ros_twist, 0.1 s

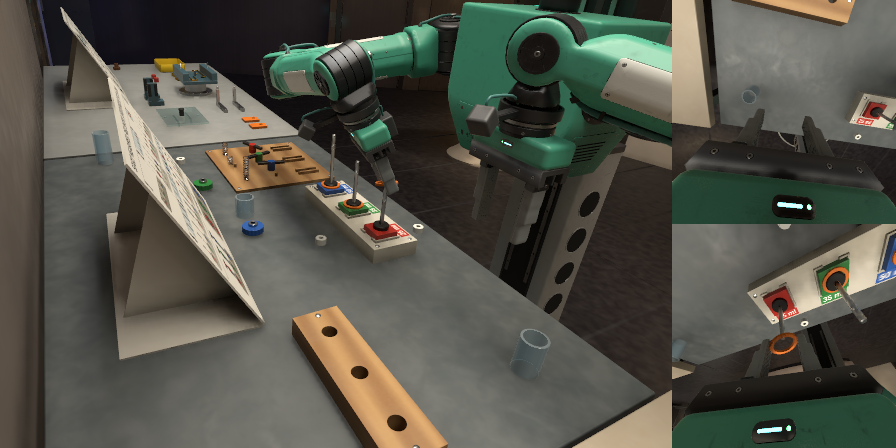R 426 38 130, -44 11 -89, -26 -97 0, 38. L 435 300 184, 0 0 -100, 0 -100 0, 57. Base. Camera 888 659 453, -45 -76 -48, -88 47 7

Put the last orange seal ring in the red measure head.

right_twist: {linear: {x: 0.006, y: 0.005, z: -0.159}, angular: {x: 0.00, y: 0.00, z: 0.00}}
right_gripper: {position: 0.028}
left_twist: {linear: {x: 0.000, y: 0.000, z: 0.000}, angular: {x: 0.00, y: 0.00, z: 0.00}}
left_gripper: {position: 0.057}
cmd_vel: {linear: {x: 0.000, y: 0.000}, angular: {z: 0.00}}
